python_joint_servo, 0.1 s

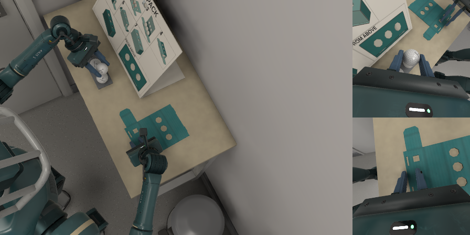R joints 13 26 -27 107 -126 78 -41, 420 -86 16, 17 57 -80, 96 -27 0, 23. L joints 28 22 -9 92 -115 96 -56, 509 173 107, 15 -65 -75, -97 -23 1, 41. Torso joints 464. Base. Camera 181 -340 1478, 27 14 -95, 68 -73 8
right.servo_j([0.235, 0.449, -0.474, 1.868, -2.204, 1.355, -0.711])
right.gripper.move(0.023)
left.servo_j([0.496, 0.392, -0.150, 1.598, -2.011, 1.675, -0.970])
left.gripper.move(0.041)
torso.move(0.464)
base.move(0.000, 0.000, 0.000)

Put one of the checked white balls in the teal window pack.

right.servo_j([0.206, 0.442, -0.474, 1.898, -2.240, 1.341, -0.660])
right.gripper.move(0.038)
left.servo_j([0.487, 0.326, -0.212, 1.682, -2.053, 1.670, -0.893])
left.gripper.move(0.035)
